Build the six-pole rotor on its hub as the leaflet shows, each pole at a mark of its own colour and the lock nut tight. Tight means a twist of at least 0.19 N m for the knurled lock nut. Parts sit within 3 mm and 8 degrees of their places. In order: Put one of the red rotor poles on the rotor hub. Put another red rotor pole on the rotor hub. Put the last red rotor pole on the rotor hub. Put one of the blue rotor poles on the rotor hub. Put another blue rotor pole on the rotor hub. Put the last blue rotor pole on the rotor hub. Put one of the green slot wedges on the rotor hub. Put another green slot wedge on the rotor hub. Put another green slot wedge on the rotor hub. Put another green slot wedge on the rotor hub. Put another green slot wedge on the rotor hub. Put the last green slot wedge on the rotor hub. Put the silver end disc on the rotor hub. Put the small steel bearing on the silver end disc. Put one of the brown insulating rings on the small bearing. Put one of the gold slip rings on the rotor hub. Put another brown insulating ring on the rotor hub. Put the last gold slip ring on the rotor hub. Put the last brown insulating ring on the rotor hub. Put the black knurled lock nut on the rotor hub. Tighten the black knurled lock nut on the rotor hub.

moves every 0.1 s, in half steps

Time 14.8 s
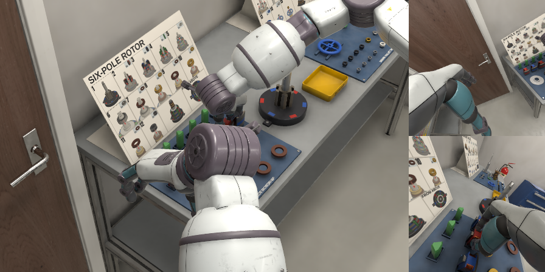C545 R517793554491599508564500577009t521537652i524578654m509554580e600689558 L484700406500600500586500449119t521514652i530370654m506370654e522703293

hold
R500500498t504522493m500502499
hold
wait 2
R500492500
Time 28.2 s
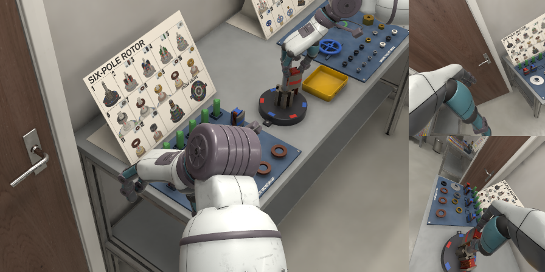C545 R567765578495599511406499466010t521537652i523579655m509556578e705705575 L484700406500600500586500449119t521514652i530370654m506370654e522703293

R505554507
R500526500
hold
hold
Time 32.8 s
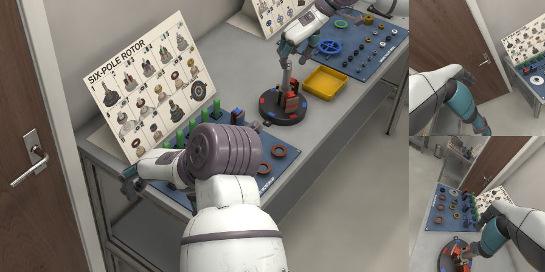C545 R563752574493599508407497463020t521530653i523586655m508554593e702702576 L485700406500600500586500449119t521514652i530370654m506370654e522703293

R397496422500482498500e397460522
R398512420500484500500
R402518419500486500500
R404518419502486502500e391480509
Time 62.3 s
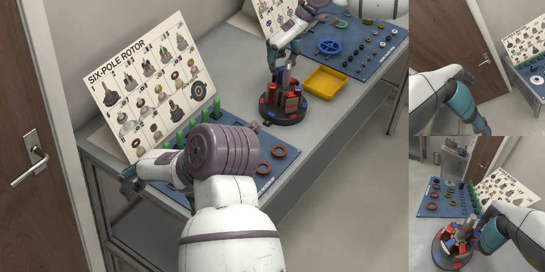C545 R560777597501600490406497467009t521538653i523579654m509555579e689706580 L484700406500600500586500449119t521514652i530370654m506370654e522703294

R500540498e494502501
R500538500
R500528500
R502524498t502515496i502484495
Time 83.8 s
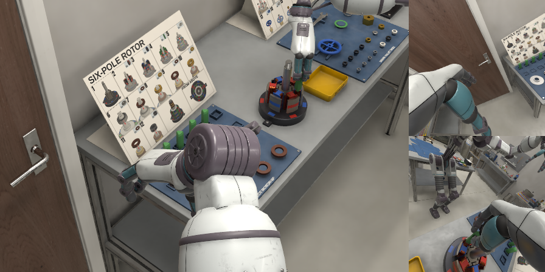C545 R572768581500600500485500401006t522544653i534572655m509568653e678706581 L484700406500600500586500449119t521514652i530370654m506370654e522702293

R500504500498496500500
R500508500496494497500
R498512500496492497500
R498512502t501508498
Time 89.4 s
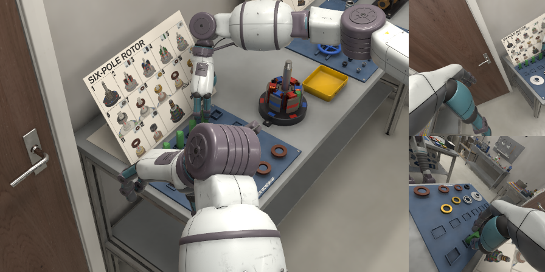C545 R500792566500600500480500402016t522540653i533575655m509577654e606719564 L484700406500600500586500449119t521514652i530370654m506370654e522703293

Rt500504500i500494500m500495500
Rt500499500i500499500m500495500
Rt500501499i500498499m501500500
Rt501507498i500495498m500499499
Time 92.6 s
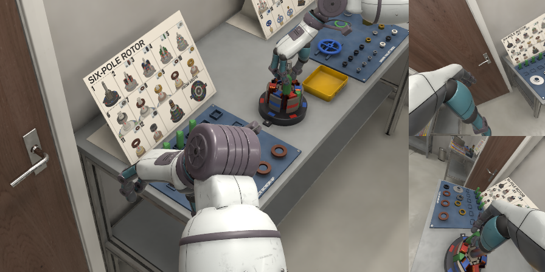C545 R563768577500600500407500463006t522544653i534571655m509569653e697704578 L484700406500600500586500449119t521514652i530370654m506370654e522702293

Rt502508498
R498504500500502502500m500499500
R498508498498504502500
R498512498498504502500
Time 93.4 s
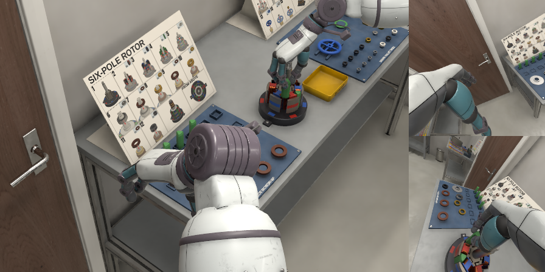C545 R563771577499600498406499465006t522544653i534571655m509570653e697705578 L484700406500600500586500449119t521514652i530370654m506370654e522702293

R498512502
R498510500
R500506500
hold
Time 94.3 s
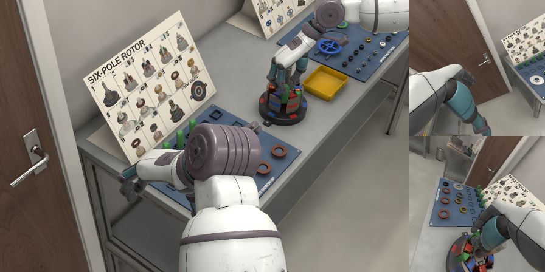C545 R562778577499600498406499465007t522544653i534571655m509570653e697707578 L484700406500600500586500449119t521514652i530370654m506370654e522702293

R498530500t500499500i500501500m500501500
R500520500
R500510500i499501500m500501500
R500504500t500499500i499501500m500502500
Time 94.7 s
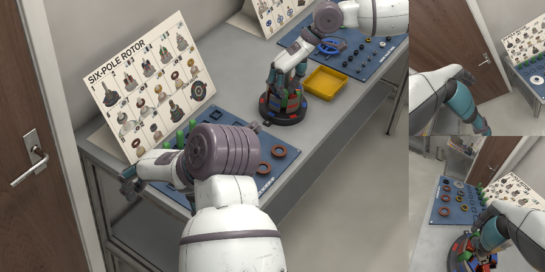C545 R562781577499600498406499465009t522542653i534573656m509571653e696708578 L484700406500600500586500449119t521514652i530370654m506370654e522702293

Rt500497500i500503500m500504500
Rt500493500i500509499m500509500
Rt500491500i500512499m500512501
Rt500494500i500507499m500508501
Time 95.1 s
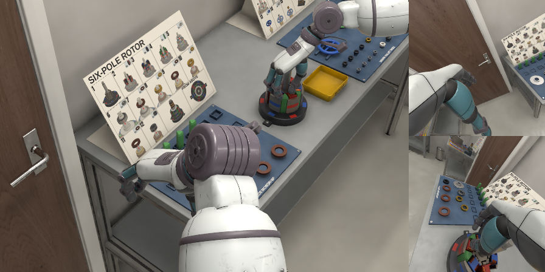C545 R562781577499600498406498465027t522535653i534583655m509581654e696708578 L484700406500600500586500449119t521514652i530370654m506370654e522702293

Ri500501500m500503501
hold
hold
R500472500
R500442502e506482499
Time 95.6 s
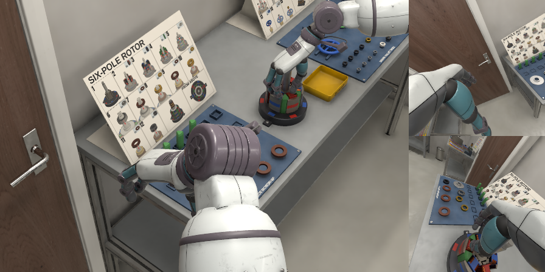C545 R562780577499600498406499465029t522533653i534582655m509582654e696708578 L484700406500600500586500449119t521514652i530370654m506370654e522702293

R494404499500492500500e498474500
R485392495500482500500e479472503
R454404486500468500500e439470512
R423438477500458500500e396468517
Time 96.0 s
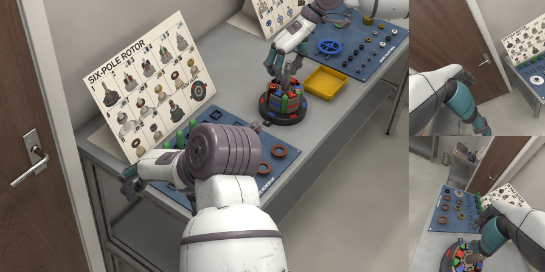C545 R559760576498600499411498455029t522533653i534582655m509582654e693702579 L484700406500600500586500449119t521514652i530370654m506370654e522702293

R394480468500454498500e363472518
R378506464502456498500
R372520463502458498500
R374524463502458500500
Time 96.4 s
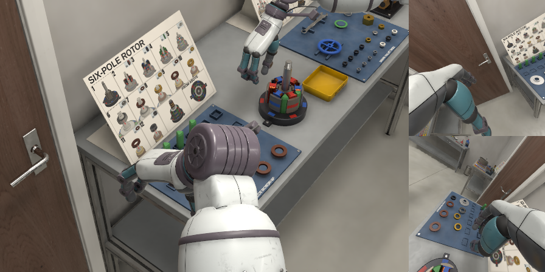C545 R536759569500600499429499430029t522533653i534582655m509582654e664699581 L484700406500600500586500449119t521514652i530370654m506370654e522703293

R376528464500456500500e333512483
R377534462502452500500e327514470
R377540462502448500500e323520455
R380546464502448500500e325532441
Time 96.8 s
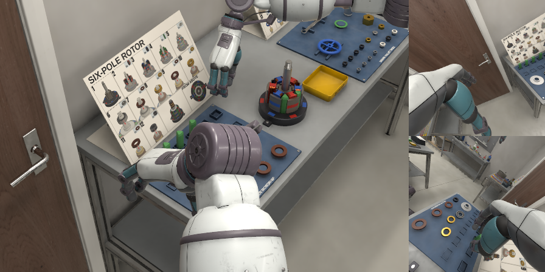C545 R512766561500600499456499410029t522533653i534582655m509582654e629702575 L484700406500600500586500449119t521514652i530370654m506370654e522702293

R390558468502458500500e336540435
R404568470504470501500e363542433
R435570477504478501500e402544445
R466558486502482500500e440532460
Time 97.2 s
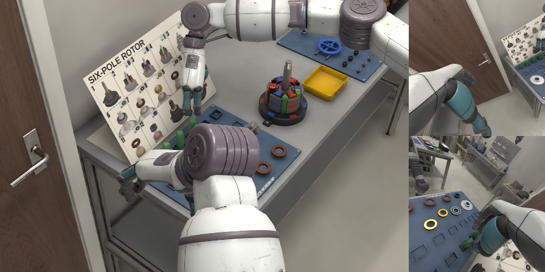C545 R493778555500600499479499402029t522533653i534582655m509582654e601711561 L484700406500600500586500449119t521514652i530370654m506370654e522702293

R490538496502490500500
hold
R502500502
hold
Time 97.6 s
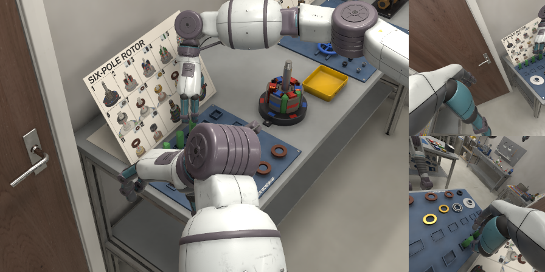C545 R491783554500600500484500401029t522533653i534582655m509582654e598713559 L484700406500600500586500449119t521514652i530370654m506370654e522702293

hold
R497524504500504500500
R497546506500506500500t500502500i500498500m500498500
R499552504t500505500i500495500m500495500
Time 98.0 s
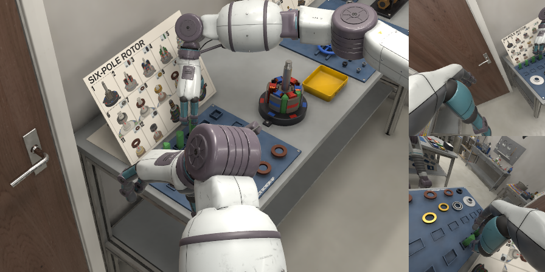C545 R491787555500600500482500402028t522534653i534582655m509582654e598716559 L484700406500600500586500449119t521514652i530370654m506370654e522702293

R498534502502502500500i500495500
R498516500t499504500i500494500m500495500
R500510498t499503500i500494500m500495500
Rt500503500i500494500m500495500
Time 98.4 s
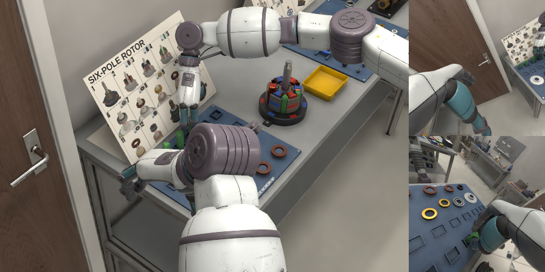C545 R491792555500600500481500402016t521539653i534575655m509575655e597718559 L484700406500600500586500449119t521514652i530370654m506370654e522702293

Rt500504500i500495500m500495500
Rt500502499i499498499m500500499
Rt501506498i499497498m500499498
Rt502510497i498495498m500498498
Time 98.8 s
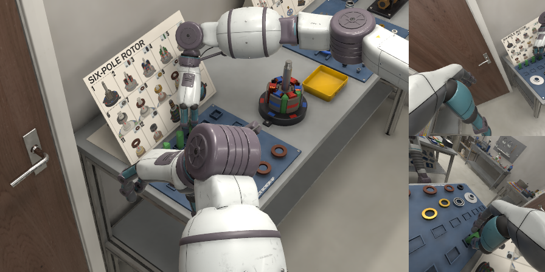C545 R491792555500600501481501402012t521541653i534573655m509572653e598718559 L484700406500600500586500449119t521514652i530370654m506370654e522702293

Rt502511497i499493498m500496499
hold
R502496500t502509498i499491497m500497500
R502488500t502510497i498490497m500498499
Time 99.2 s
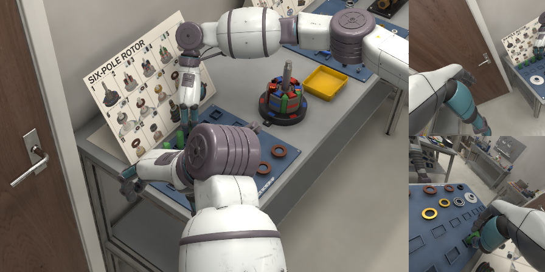C545 R491792555500600501481500402008t521543652i534573655m509569653e598718559 L484700406500600500586500449119t521514652i530370654m506370654e522702293

R502468500t502511497m500498499e503478505
R502440500i498490497m500498499e503464507
R502408500500498500500t502509498m500499500e507448505
R500384500500494500500t502507498i498492497e500444500
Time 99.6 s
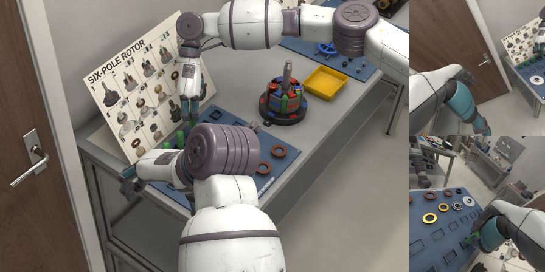C545 R491782555500600501481501402007t521543652i535573655m509568653e599712560 L484700406500600500586500449119t521514652i530370654m506370654e522703293

R506372503500484500500e493442493
R519376509498474500500e489446490
R541386521498466498500t502509497i498491497e503448494
R568404529500462498500t503511497m500498499e518454511
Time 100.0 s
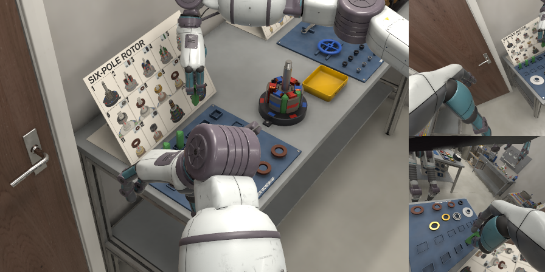C545 R495757557499600500497500400007t521543652i534572655m509568653e599701559 L484700406500600500586500449119t521514652i530370654m506370654e522702293

R591424539500456498500i498490497e543460521
R610446548500452498500e554472531
R617464554498452498500e563484535
R621480554498458498500e579490539
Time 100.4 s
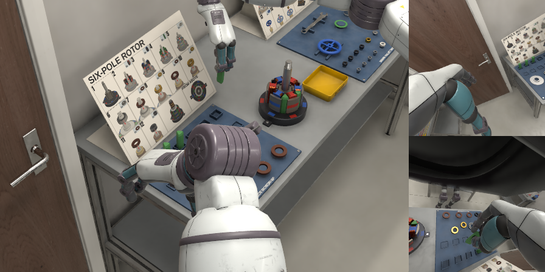C545 R515745566498600500527501404007t521543652i534572655m509568653e610695565 L484700406500600500586500449119t521514652i530370654m506370654e522703293

R619488552499462496500e583490536
R621490552501462496500e586492534
R619492552501460496500e583480528
R619496554500458498500e582454519 Le498500502
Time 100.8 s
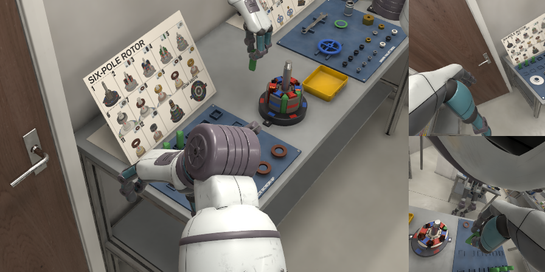C545 R539743576499600500552501414007t521543652i534572655m509568653e627692573 L484701406500600500586500449119t521514652i530370654m506370654e522703293

R619494552500462498500e583430512
R623494551499468496500e590434507
R622500548499470496500e588446504
R616512547500468498500e583458503
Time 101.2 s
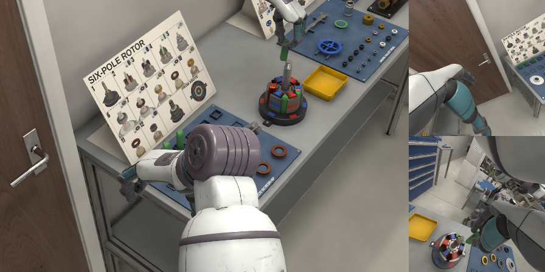C545 R562742587499600500570500429006t521543652i534572655m509568653e645680575 L484701406500600500586500449119t521514652i530370654m506370654e522703293

R589532539500474498500e564480504
R553564525500486498500e531508507
R518588511e505528509
R499596504e490534509
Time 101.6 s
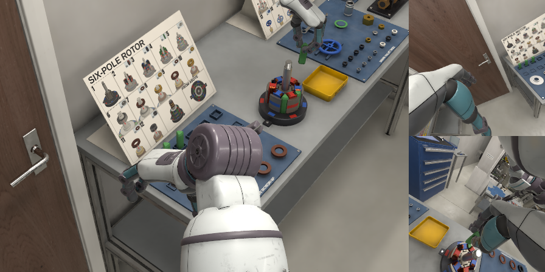C545 R575752592499600500578500438006t521544652i534572655m509568653e654680576 L484700406500600500586500449119t521514652i530370654m506370654e522703293

R496586501e487528506
R498572500
R500546498
R500520498
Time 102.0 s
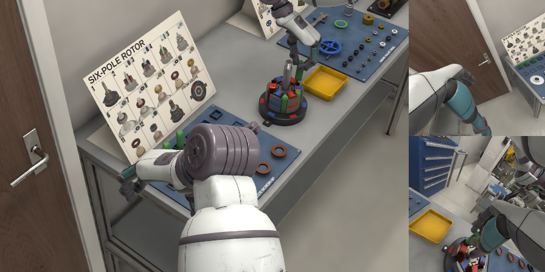C545 R574767592500600500578500438006t521543652i534572655m509568653e652685577 L484700406500600500586500449119t521514652i530370654m506370654e522703293

hold
Rt502506499i498492498m500499500
hold
R500500500i498492497m500499499
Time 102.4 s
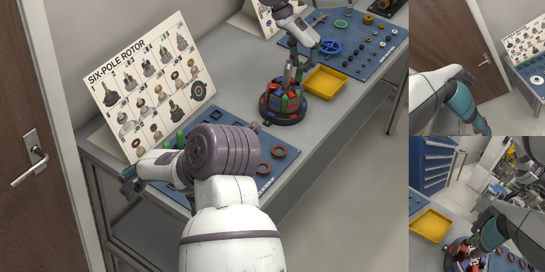C545 R574768592500600500578500438007t521543653i534572655m509568653e652685578 L484700406500600500586500449119t521514652i530370654m506370654e522703293

R500504498500502498500t502509498i498491497m500498499
R500508498503504494500
R498512498503506494500
R498512498
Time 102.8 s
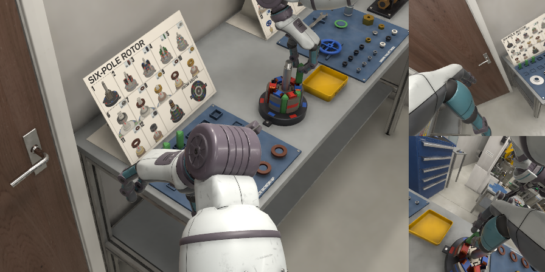C545 R574769592502600501577499436007t521543653i534572655m509568653e650686577 L484700406500600500586500449119t521514652i530370654m506370654e522703293

R498512498
R500512500
R500514500
R500514500
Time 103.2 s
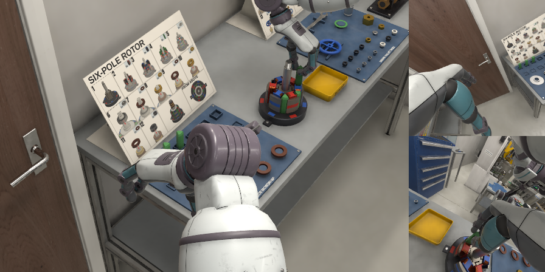C545 R574771592503600501576499435007t521543653i534572655m509568653e650687578 L484700406500600500586500449119t521514652i530370654m506370654e522703293

R500510498
hold
hold
R500500500
hold
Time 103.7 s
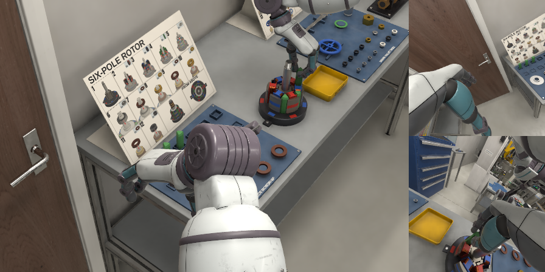C545 R574773592502600501576499435007t521543653i534572655m509568653e650688578 L484700406500600500586500449119t521514652i530370654m506370654e522703293

R500504500
R500520500e494500499
R500538500t502507499i499493498
R500540500t501502500i500498500m500499500
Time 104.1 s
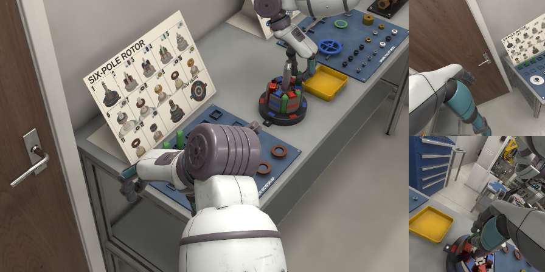C545 R574777592503600501576499435007t521543653i534572655m509568653e649688578 L484700406500600500586500449119t521514652i530370654m506370654e522702293

R500532500t500499500i500501500m500501500
R500520500
Rt500499499i499501499
R500504500t500499500m500502500
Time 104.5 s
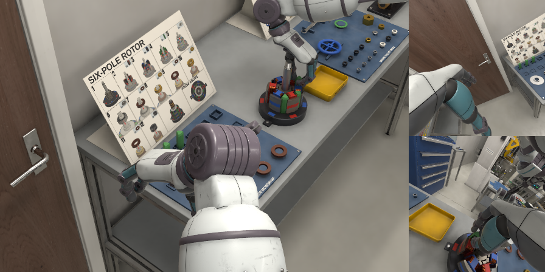C545 R574781592502600501576499435010t521541653i534574655m509568653e648691578 L484700406500600500586500449119t521514652i530370654m506370654e522703293

Rt500497500i499503500m500504500
Rt500494500i500508500m500510501
Rt500492500i500511499m500514501
Rt500495500i500507499m500509501
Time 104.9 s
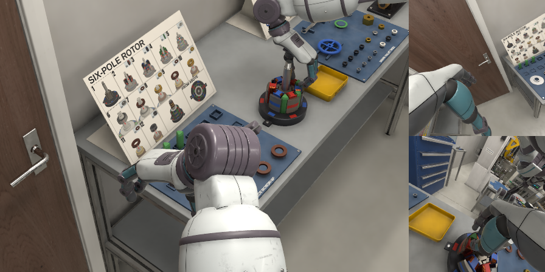C545 R574781592502600501576499435027t521534653i534583655m509581654e648691578 L484700406500600500586500449119t521514652i530370654m506370654e522703293

Rt500498500i500502500m500504501
Ri500499500
R500486498
R500458498i500499500e509480497
R500424498e509466495
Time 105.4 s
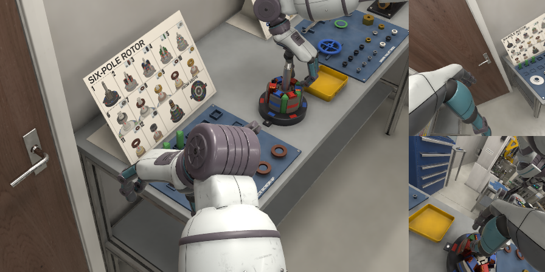C545 R574778591502600501576499435029t521533653i534583654m509582654e649689578 L484700406500600500586500449119t521514652i530370654m506370654e522702293

R500394498e515454492
R491384492500504500500e508456491
R470380485500510500500e492458489
R446416471498520498500e462470486
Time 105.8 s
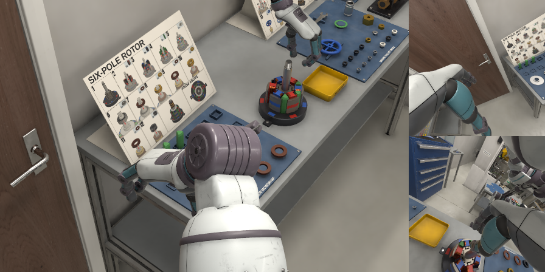C545 R572756590502600502574500433029t521533653i534582655m509582654e651681576 L484700406500600500586500449119t521514652i530370654m506370654e522702293

R416460456500530500500e440480484
R395498446500534500500e422496483
R384514442500534500500e414504480
R383518444500530502500e410512479
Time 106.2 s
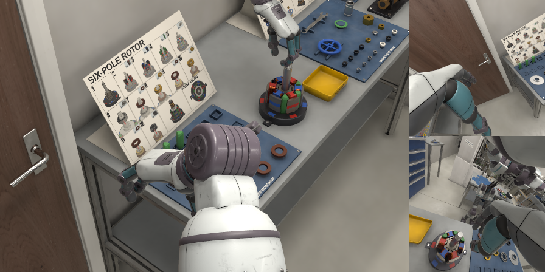C545 R553751580503600501559500419029t521533653i534582655m509582654e637678573 L484700406500600500586500449119t521514652i530370654m506370654e522703293

R385518445500528502500e416526480
R388518443499528504500e418536482
R386522443499530504500e421532477
R384526442499530504500e418526470
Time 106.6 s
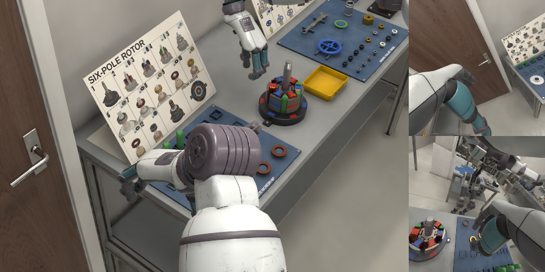C545 R531755569502600501542500409029t521533653i534582655m509582654e620684568 L484700406500600500586500449119t521514652i530370654m506370654e522703293

R382526442499532504500e422540471 Le502496498
R382530438499536504500e428546472
R386536439500542502500e437554474
R388538441501542504500e444548473
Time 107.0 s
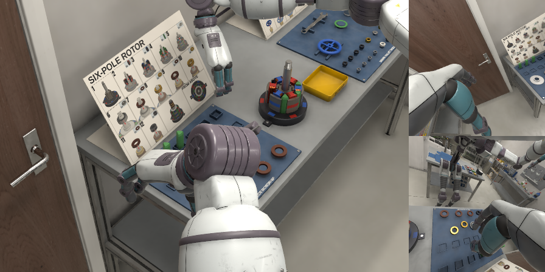C545 R508760557502600500519500402029t521533653i534582655m509582654e604692561 L484700406500600500586500449119t521514652i530370654m506370654e522702293

R391548446501540504500e444558471
R399562451499534504500e441564466
R408578455499526504500
R427586464499520504500
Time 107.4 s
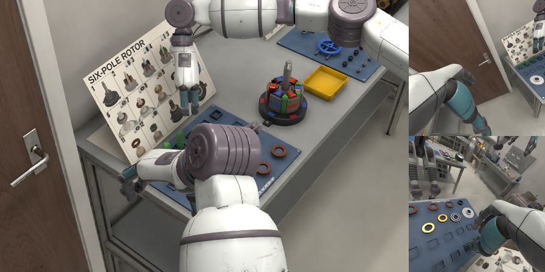C545 R488771546501600500495500400029t521533653i534582655m509582654e591703554 L484700406500600500586500449119t521514652i530370654m506370654e522702293

R453580476502518502500
R477560490502514502500
hold
R500508502
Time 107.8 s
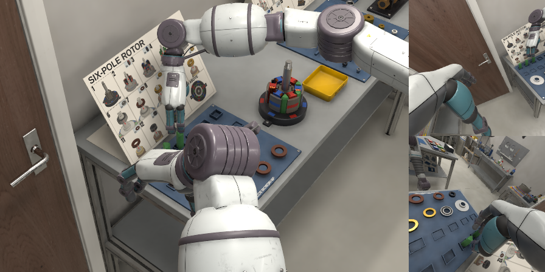C545 R482782543501600500486500401029t521533653i534582655m509582654e587710550 L484700406500600500586500449119t521514652i530370654m506370654e522702293

R502502500500500502500
hold
hold
hold
